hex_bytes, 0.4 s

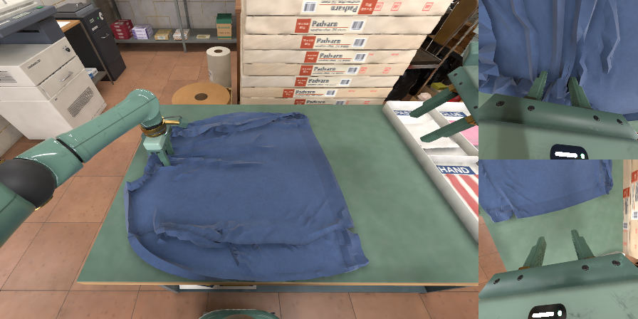R 381 261 313, -25 93 27, -1 -28 96, 50. L -242 508 437, 3 100 0, -1 0 -100, 43. Base. Head 0 50. Camera 1343, 0 77 64, 100 0 0

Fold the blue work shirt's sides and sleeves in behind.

8008008008008008008B18027FD80080080080075B800800800800800
